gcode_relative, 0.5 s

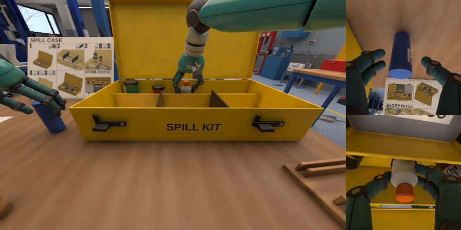R 659 -55 918, 37 7 -93, -17 99 0, 35, tips 0 -26 145, 12 27 147, -12 25 146. L 474 351 925, 42 3 -91, -6 100 0, 64, tips 0 41 145, 12 -39 146, -12 -40 146. Base. Head 0 30. Camera 198 0 1066, 87 0 -50, 0 -100 0

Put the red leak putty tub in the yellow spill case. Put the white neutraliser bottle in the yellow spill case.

T1 G91 G1 X-0.4 Y0.1 Z2.0 A0.0 B0.0 C0.0 S44.3
T1 M100 (thumb) 0.0 -19.1 4.6
T1 M100 (index) 0.0 15.5 2.4
T1 M100 (middle) 0.0 15.8 3.4
T2 G91 G1 X1.1 Y-3.1 Z0.2 A0.0 B0.0 C0.0 S63.7
